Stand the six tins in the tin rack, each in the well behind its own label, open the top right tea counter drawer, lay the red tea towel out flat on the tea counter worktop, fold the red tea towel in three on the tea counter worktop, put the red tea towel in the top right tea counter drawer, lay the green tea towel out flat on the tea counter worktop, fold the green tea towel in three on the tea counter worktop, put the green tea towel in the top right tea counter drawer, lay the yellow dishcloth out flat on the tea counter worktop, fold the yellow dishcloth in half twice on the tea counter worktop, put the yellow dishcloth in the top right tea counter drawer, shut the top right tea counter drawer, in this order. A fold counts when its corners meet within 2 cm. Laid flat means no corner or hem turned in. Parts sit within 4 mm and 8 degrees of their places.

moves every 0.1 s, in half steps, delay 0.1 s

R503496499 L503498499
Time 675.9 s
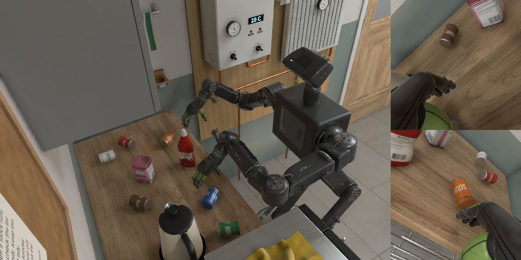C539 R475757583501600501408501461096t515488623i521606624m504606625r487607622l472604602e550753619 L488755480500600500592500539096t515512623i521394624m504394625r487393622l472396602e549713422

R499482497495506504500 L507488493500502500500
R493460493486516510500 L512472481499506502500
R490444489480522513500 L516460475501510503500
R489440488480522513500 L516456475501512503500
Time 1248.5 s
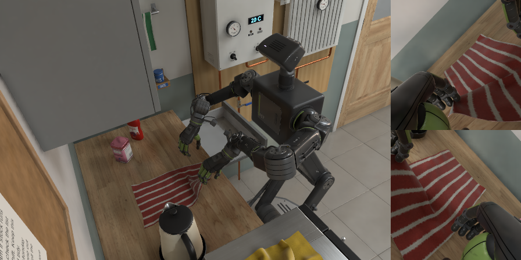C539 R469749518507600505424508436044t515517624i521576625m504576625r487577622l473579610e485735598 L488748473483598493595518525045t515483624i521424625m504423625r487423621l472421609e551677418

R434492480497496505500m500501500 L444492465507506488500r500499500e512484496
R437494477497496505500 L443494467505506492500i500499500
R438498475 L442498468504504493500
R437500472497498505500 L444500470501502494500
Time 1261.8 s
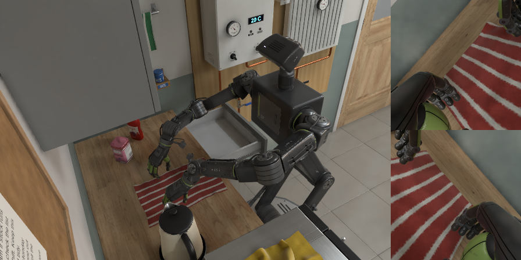C539 R434766499502600502428502431046t515516624i521577626m504578625r487578622l473580610e481734583 L453764455499600500599501516046t515484624i521423626m504423626r487422622l473420609e541689425

R493528496498500503500 L492528495
R500508500 L498510499
hold
hold
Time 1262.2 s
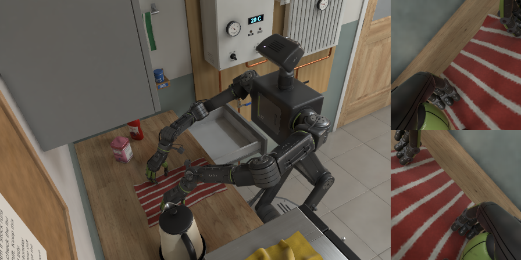C539 R432771498500600500428500431047t515516624i521577626m504578625r487578622l473580610e482736582 L451769454499600500599501516046t515484624i521423626m504422626r487422622l473420609e540692426

hold
hold
R503500499t500504500i500498500m500499500r500498500l500497500 Lt500496500i500502500m500501500r500502500l500502500
R503502499t501511498i500494499m500497499 L503502499t501490499i500506499m500503499r500506500l500507500
R503502499t500502500i500499500m500499500r500495500l500495500 Lt500496500i500503500m500502500r500506500
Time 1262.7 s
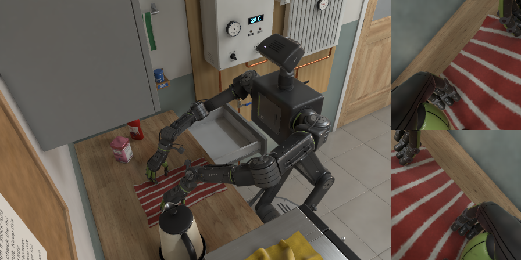C539 R432771498500600500428500431044t515519624i521576626m504577625r487577622l473579610e483736582 L451770454499600500599501516043t515482624i521424626m504423626r487423622l473421609e540692426

R502500501t500509498i500494499m500497499r500493500l500494500 L504502500t501486498i500508499m500505499r500506500l500505500
R502500501t501519495i500489498m500494499 Lt502477493i500512497m500508498r500504500l500503500
R502504501t502527491i500485496m500491498 L502504501t502476493i500513497m500509498r500504500l500504500
Rt502517495i500490498r500497500l500497500 L502504501t501491498i500506499r500504500l500505500
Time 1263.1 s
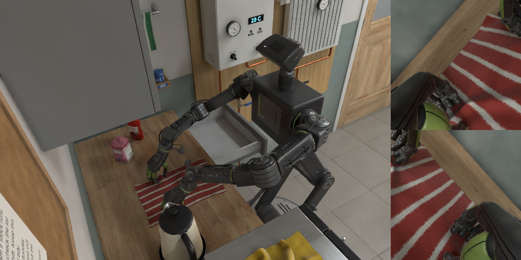C539 R432772498500600500428500431019t516535621i521566624m504572624r487570622l473573610e483736582 L451770454499600500599501516014t516462620i521436623m504430624r487431622l472428609e540693426

R502502501t500502500i500497500m500496500r500495500l500495500 Lt498521505i500490502m500495502r500496500l500496500
R502498501t499492504i500501501m500498501r500495500l500494500 L502498501t498525506i500487503m500492503
Rt499494503i500500501m500498501r500495500l500495500 Lt499518504i500486503m500492503
Rt500498502m500498501 Lt500510502i500492502m500495502
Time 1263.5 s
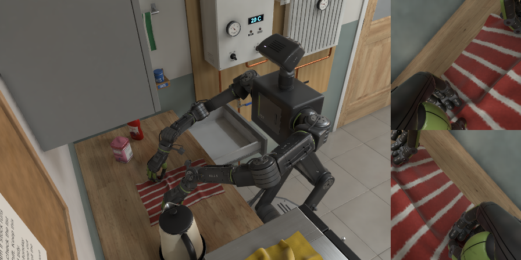C539 R432772498500600500428500431008t516541620i521561623m504566624r487565622l473567610e483736582 L451770454498600500599502516031t515474624i521429625m504428625r487428622l472426609e540693426

Rt500501500i500498500r500497500l500498500 Lt500507501i500497500
Rt500503500m500498500l500498500
Rt500502500r500498500l499498500 Lt500505500i500501499m500498500
Rt499498502i500501501m500499501l499498500 Li500502499
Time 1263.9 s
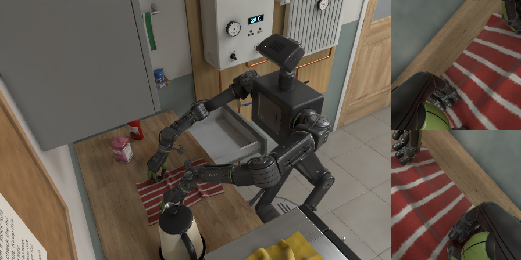C539 R432772498500600500428500431005t516541621i521559623m504564624r487562622l473564610e483736582 L450770454499600500599502516038t515479624i521425626m504426626r487427622l472425609e540693426

Rt499496502r500498500l500498500 Li500503500m500498500
Rt499495502l500498500 Lm500499500
Rt500497501m500499501r500498500l500498500 Lt500504501
Rt500497501r500498500l500498500
hold
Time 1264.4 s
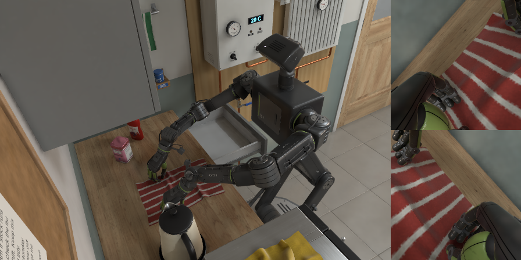C539 R432772498500600500428500431009t515537623i521560624m504562625r487558622l472560610e483736582 L451770454499600500599501516038t515480624i521428625m504426625r487427622l472425609e539693426

R504500500500500500500t500497501i500501501 Lm500500501
R504500500499500502500t500496501i500502501r500503500l500503500 Lm500501500
R503500502t500490501i500507501m500506501r500510500l500508500 Lt501503501m500502500
R503500502497500501500t500492501i500505500m500504500r500507500l500507500 Lt501502501
R503500502496500502500t500484501i500510500m500511500r500511500l501509500 L506504499
